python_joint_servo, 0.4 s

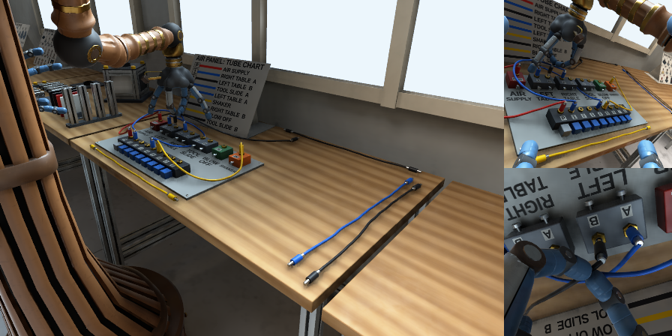R joints -92 23 69 85 -21 -93 -6, 491 124 96, 0 0 -100, 87 49 0, 0, tips 0 -9 166, 121 0 175, 0 9 166, -121 0 174. L joints 13 -56 33 98 126 -90 34, 123 298 244, 84 -55 2, -19 -26 95, 195, tips 0 110 179, 110 0 179, 0 -109 179, -109 0 179. Torso joints 622. Camera -220 -1006 505, 63 64 -44, 72 -70 0
right.servo_j([-1.598, 0.401, 1.207, 1.482, -0.372, -1.623, -0.113])
right.gripper.move(0.000)
right.move_thumb(0.000, -0.009, 0.166)
right.move_index(0.121, 0.000, 0.175)
right.move_middle(0.000, 0.009, 0.166)
right.move_ring(-0.121, 0.000, 0.174)
left.servo_j([0.229, -0.974, 0.575, 1.710, 2.196, -1.566, 0.585])
left.gripper.move(0.195)
left.move_thumb(0.000, 0.110, 0.179)
left.move_index(0.110, 0.000, 0.179)
left.move_middle(0.000, -0.109, 0.179)
left.move_ring(-0.109, 0.000, 0.179)
torso.move(0.622)

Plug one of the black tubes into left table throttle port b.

right.servo_j([-1.596, 0.400, 1.207, 1.478, -0.371, -1.619, -0.113])
right.move_thumb(0.000, -0.001, 0.160)
right.move_index(0.121, 0.000, 0.174)
right.move_middle(0.000, 0.000, 0.159)
left.move_middle(0.000, -0.110, 0.179)
left.move_ring(-0.110, 0.000, 0.179)
